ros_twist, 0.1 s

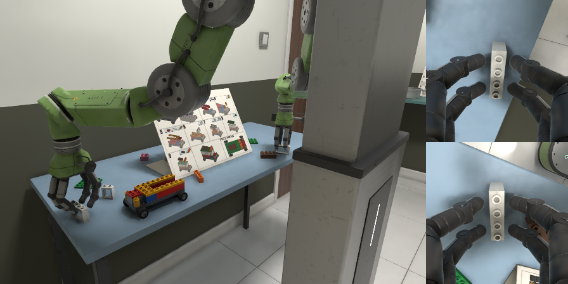R 306 -440 39, 0 0 -100, -37 93 0, 26, tips 19 -21 146, 18 21 146, -18 21 147, -18 -21 147. L 402 362 42, 0 0 -100, -22 98 0, 25, tips 18 21 147, 18 -20 147, -18 -20 147, -18 21 147. Base. Camera -284 539 413, 69 -66 -31, -69 -72 0

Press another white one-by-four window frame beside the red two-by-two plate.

right_twist: {linear: {x: 0.000, y: 0.000, z: 0.000}, angular: {x: 0.00, y: 0.00, z: 0.00}}
right_gripper: {position: 0.020}
right_thumb: {thumb_x: 0.000, thumb_y: 0.040, thumb_z: 0.000}
right_index: {index_x: 0.000, index_y: -0.042, index_z: 0.000}
right_middle: {middle_x: 0.000, middle_y: -0.027, middle_z: -0.001}
right_ring: {ring_x: 0.000, ring_y: 0.029, ring_z: 0.000}
left_twist: {linear: {x: 0.000, y: 0.000, z: 0.000}, angular: {x: 0.00, y: 0.00, z: 0.00}}
left_gripper: {position: 0.019}
left_thumb: {thumb_x: 0.000, thumb_y: -0.027, thumb_z: -0.001}
left_index: {index_x: 0.000, index_y: 0.030, index_z: -0.001}
left_middle: {middle_x: 0.000, middle_y: 0.034, middle_z: -0.002}
left_ring: {ring_x: 0.000, ring_y: -0.034, ring_z: 0.001}
cmd_vel: {linear: {x: 0.000, y: 0.000}, angular: {z: 0.00}}
